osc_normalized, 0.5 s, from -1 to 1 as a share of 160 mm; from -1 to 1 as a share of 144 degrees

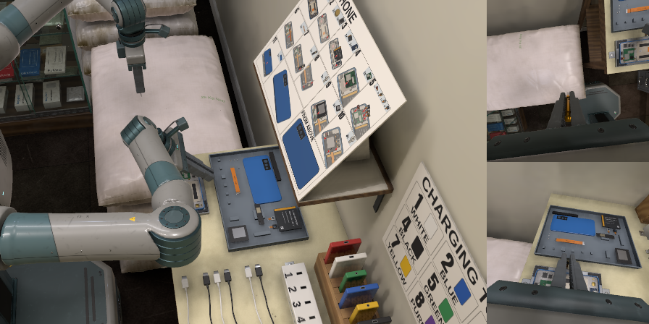R 620 14 49, 64 -1 -77, -2 -100 0, 8. L 470 292 141, 0 0 -100, 0 -100 0, 10. Base. Camera 474 -846 1219, 17 59 -79, 98 -21 5

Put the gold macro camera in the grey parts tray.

[0.589, -0.463, -0.001, 0.000, 0.000, 0.000, 0.89, 0.000, 0.000, 0.000, 0.000, 0.000, 0.000, 1.00, 0.000, 0.000, 0.000]
